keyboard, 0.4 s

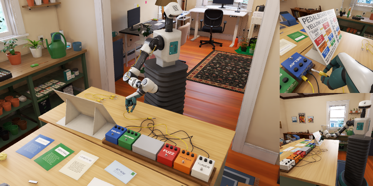R -72 906 1408, -12 86 -50, -94 7 33, 2, tips 15 34 124, 16 57 126, 7 44 64, -10 42 57, -22 42 52. Base. Camera 1051, 0 48 88, 100 0 0

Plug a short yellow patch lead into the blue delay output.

> a27 f52 i7 e3 l3 x2 thumb 0 2 -1 index 0 -1 -1 ring 0 1 -1
